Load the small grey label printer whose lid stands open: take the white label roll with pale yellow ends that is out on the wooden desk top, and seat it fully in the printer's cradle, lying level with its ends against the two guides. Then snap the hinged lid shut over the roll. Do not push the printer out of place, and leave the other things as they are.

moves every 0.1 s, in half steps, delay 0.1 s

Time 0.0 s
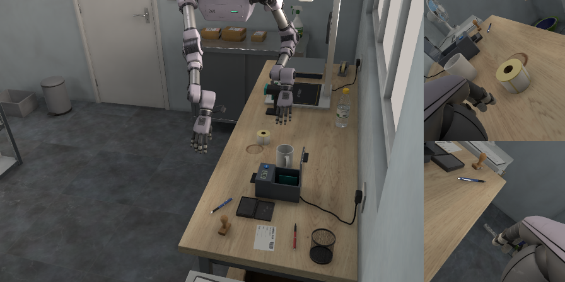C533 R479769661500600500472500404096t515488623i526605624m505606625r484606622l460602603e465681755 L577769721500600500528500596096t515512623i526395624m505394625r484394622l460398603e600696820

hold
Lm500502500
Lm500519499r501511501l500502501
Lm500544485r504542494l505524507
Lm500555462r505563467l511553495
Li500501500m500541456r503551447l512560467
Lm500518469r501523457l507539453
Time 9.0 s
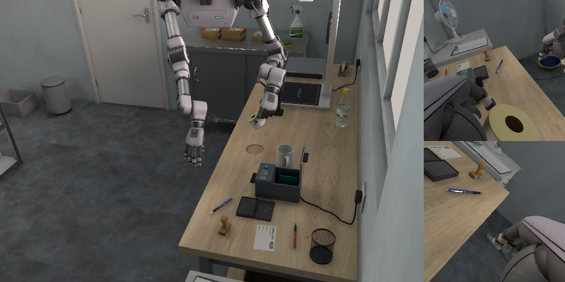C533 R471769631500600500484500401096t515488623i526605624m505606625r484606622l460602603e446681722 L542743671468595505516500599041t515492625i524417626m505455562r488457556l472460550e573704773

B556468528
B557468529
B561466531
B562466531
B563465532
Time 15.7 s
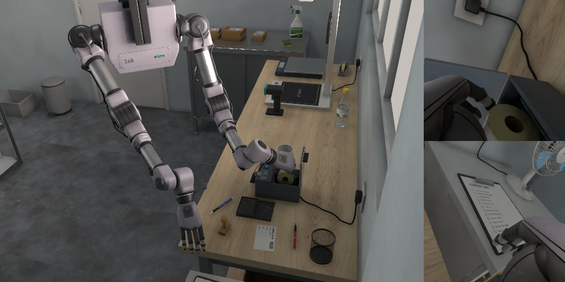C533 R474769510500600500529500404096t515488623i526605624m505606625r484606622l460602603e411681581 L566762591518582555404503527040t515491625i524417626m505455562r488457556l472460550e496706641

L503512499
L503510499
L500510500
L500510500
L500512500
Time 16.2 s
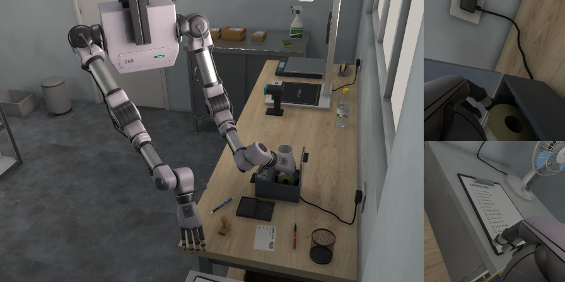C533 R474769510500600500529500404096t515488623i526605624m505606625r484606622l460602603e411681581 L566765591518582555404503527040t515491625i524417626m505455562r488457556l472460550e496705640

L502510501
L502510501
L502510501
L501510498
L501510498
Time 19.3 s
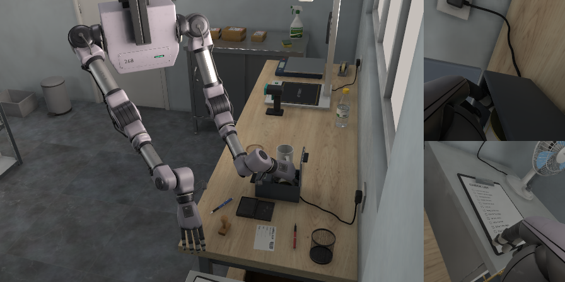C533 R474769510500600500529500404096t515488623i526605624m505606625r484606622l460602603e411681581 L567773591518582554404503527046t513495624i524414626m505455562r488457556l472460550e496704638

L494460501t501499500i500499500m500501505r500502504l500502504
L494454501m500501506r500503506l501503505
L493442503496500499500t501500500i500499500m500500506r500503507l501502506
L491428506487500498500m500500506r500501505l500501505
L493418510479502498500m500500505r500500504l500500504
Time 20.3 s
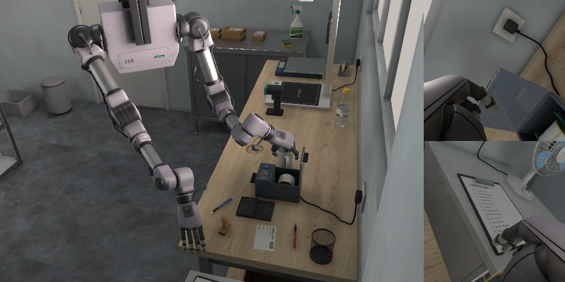C533 R474769510500600500529500404096t515488623i526605624m505606625r484606622l460602603e411681581 L565738593520591535405510528045t514495624i524412626m505457574r489460566l473462559e498707657

L502470504493500500500
hold
L500498500
hold
Lt501501500i500499500
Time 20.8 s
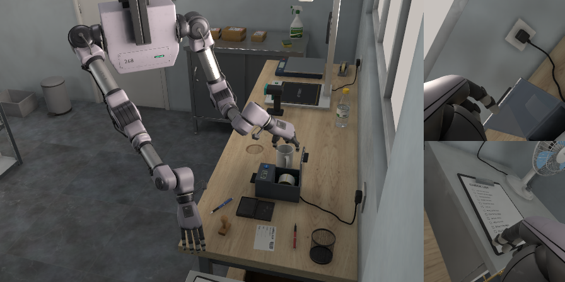C533 R474769510500600500529500404096t515488623i526605624m505606625r484606622l460602603e411681581 L565731593520593529405512528045t514495624i524412626m505456574r489460566l473462559e501707660

L513502494t501505500i501495500
L534504489t501508500i501492500
L548508486t500511500i501490500
L553518485500498500500t500510499i501490499
L540532491t500509499i501491499
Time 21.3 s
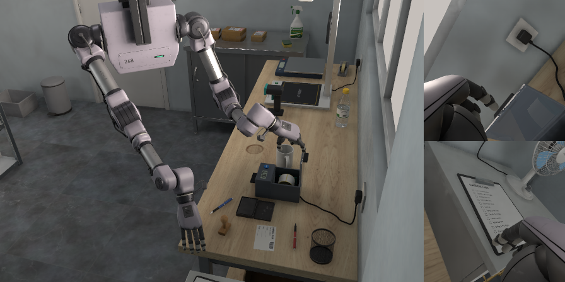C533 R474769510500600500529500404096t515488623i526605624m505606625r484606622l460602603e411681581 L571732591520593529405512528058t515503625i525404626m505456574r489460566l473462559e505705657

L519544496
L492540504
L472526510
L461510512t500501500
L456502512
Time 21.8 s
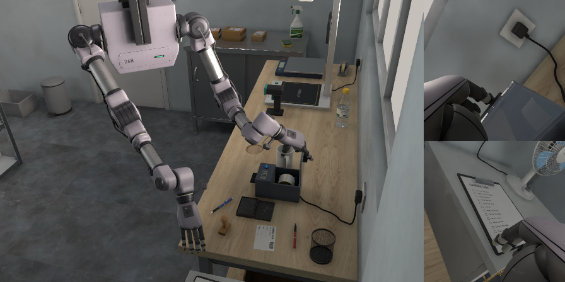C533 R474769510500600500529500404096t515488623i526605624m505606625r484606622l460602603e411681581 L574741591520593530404512527071t515512623i526395625m505456574r489460566l473462559e505705657

L456502512502500501500
L452508514502500504500
L450518514502500508500
L447528515503500509500
L451536513503500509500
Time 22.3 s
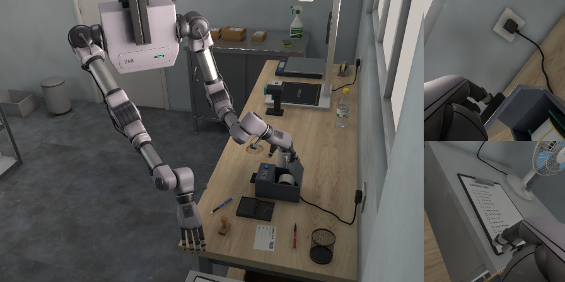C533 R474769510500600500529500404096t515488623i526605624m505606625r484606622l460602603e411681581 L561743595518594530404509527072t515512623i526395625m505456574r489460566l473462559e496708661

L455544513502500511500
L468544512503500509500
L476542508502500508500
L482536505503500507500
L488530504501500506500
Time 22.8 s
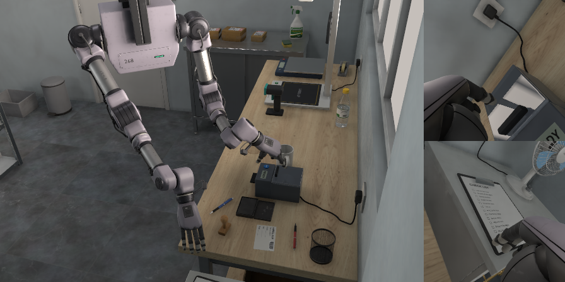C533 R474769510500600500529500404096t515488623i526605624m505606625r484606622l460602603e411681581 L550754598510594533404501527072t515512623i526395625m505456574r489460566l473462559e488710663

L494524501499500504500
L499520502501500503500
L500512500
hold
L500502500
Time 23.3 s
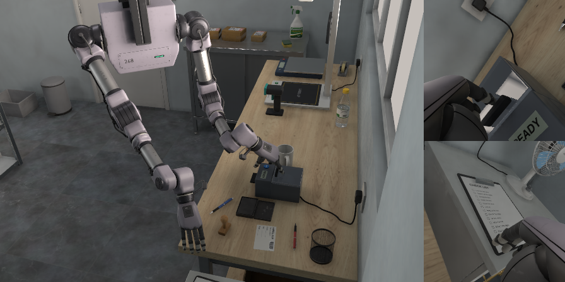C533 R474769510500600500529500404096t515488623i526605624m505606625r484606622l460602603e411681581 L548760599507594534404497527072t515512623i526395625m505456574r489460566l473462559e487710663

hold
hold
L500492500
L500476500
L497458501499500497500
L491442503497500491500
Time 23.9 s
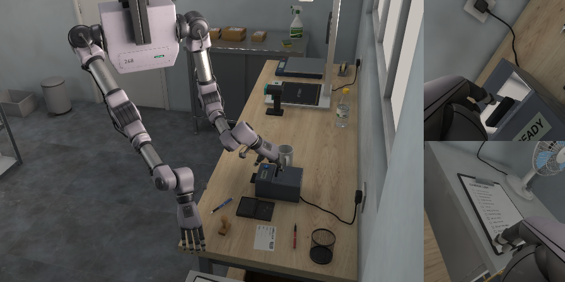C533 R474769510500600500529500404096t515488623i526605624m505606625r484606622l460602603e411681581 L548757598507594534404498527072t515512623i526395625m505456574r489460566l473462559e487710663

L474432507497500483500
L456426512496500478500
L451436513494500479500
L457454514496500485500
L474472509498500489500
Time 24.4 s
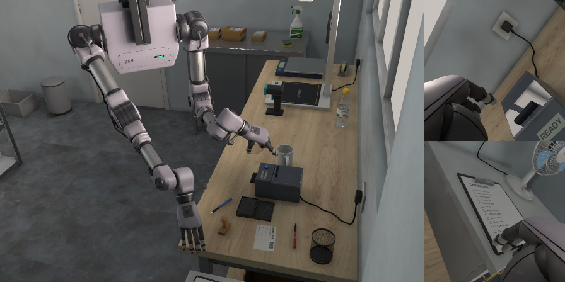C533 R474769510500600500529500404096t515488623i526605624m505606625r484606622l460602603e411681581 L540740601522593529405514527072t515512623i526395625m505456574r489460566l473462559e475710667

L488488504
hold
hold
hold
hold
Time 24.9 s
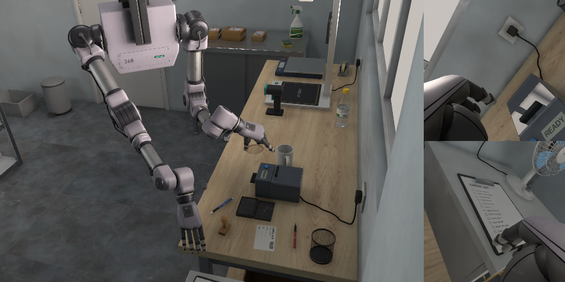C533 R474769510500600500529500404096t515488623i526605624m505606625r484606622l460602603e411681581 L538737602525592529405518527072t515512623i526395625m505456574r489460566l473462559e469710668

hold
hold
hold
hold
hold
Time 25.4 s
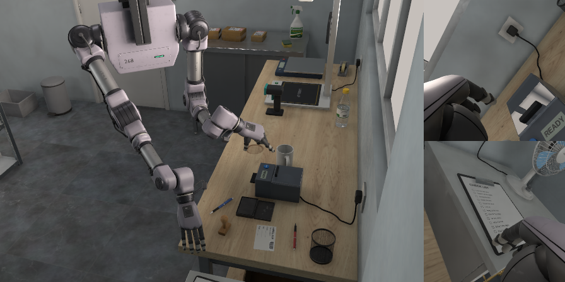C533 R474769510500600500529500404096t515488623i526605624m505606625r484606622l460602603e411681581 L538737602525592529405518527072t515512623i526395625m505456574r489460566l473462559e469710668

done
